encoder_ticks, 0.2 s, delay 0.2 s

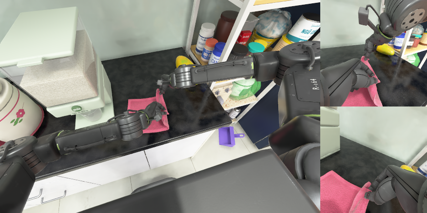R joints 87 51 -111 114 37 -49 102, 531 -146 86, 4 32 -95, 99 -14 0, 3, tips 15 22 105, 15 37 103, 5 38 53, -8 36 47, -19 36 43. L joints 53 24 -88 119 13 -57 111, 397 -124 88, -9 -67 -74, -99 14 0, 0, tips 13 -45 103, 12 -60 106, 5 -38 54, -8 -36 47, -18 -35 42. Torso joints 729. Camera 122 -21 577, 54 -16 -83, -28 -96 0
3042,2631,783,3343,2466,1494,3210,3,15,22,105,15,37,103,5,38,53,-8,36,47,-19,36,43,2656,2322,1050,3399,2200,1400,3309,0,13,-45,103,12,-60,106,5,-38,54,-8,-36,47,-18,-35,42,729

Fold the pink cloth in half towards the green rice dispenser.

3017,2428,776,3247,2468,1351,3242,0,15,49,95,19,17,91,5,38,53,-8,36,47,-18,36,43,2532,2495,1098,3378,2114,1702,3347,0,15,-61,94,16,-36,98,5,-38,53,-9,-36,46,-18,-34,43,729
